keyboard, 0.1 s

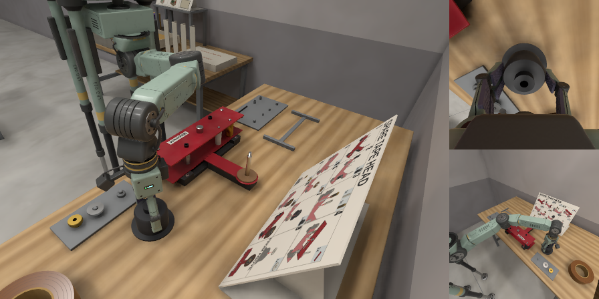R -145 479 378, 0 100 0, 47 0 -88, 74. Base. Camera 522, 3 61 79, 100 -5 0

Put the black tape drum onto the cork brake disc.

> x14
